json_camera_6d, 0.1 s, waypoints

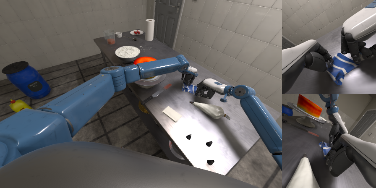R 430 -3 852, -27 43 86, -38 -87 32, 0, tips 30 62 114, 25 64 175, 9 62 106, -14 57 94, -31 55 84. L 390 -86 921, 12 68 72, -74 55 -39, 0, tips 22 -64 175, 32 -75 178, 6 -69 176, -17 -69 172, -39 -73 155. Camera 654, 0 -67 -75
{"right": {"position": [0.430, -0.003, 0.852], "rotation": [-0.887, 0.240, -0.394, -0.377, -0.869, 0.320], "gripper": 0.000, "thumb": [0.030, 0.062, 0.114], "index": [0.025, 0.064, 0.175], "middle": [0.009, 0.062, 0.106], "ring": [-0.014, 0.057, 0.094], "little": [-0.031, 0.055, 0.084]}, "left": {"position": [0.390, -0.086, 0.921], "rotation": [0.658, 0.488, -0.573, -0.743, 0.546, -0.387], "gripper": 0.000, "thumb": [0.022, -0.064, 0.175], "index": [0.032, -0.075, 0.178], "middle": [0.006, -0.069, 0.176], "ring": [-0.017, -0.069, 0.172], "little": [-0.039, -0.073, 0.155]}}

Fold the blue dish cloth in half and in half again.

{"right": {"position": [0.432, 0.004, 0.848], "rotation": [-0.888, 0.240, -0.393, -0.379, -0.866, 0.326], "gripper": 0.000, "thumb": [0.030, 0.062, 0.114], "index": [0.027, 0.055, 0.171], "middle": [0.009, 0.061, 0.106], "ring": [-0.014, 0.057, 0.094], "little": [-0.031, 0.055, 0.084]}, "left": {"position": [0.389, -0.083, 0.926], "rotation": [0.659, 0.485, -0.575, -0.742, 0.545, -0.391], "gripper": 0.000, "thumb": [0.026, -0.096, 0.159], "index": [0.028, -0.055, 0.169], "middle": [0.007, -0.060, 0.172], "ring": [-0.018, -0.070, 0.173], "little": [-0.039, -0.073, 0.155]}}
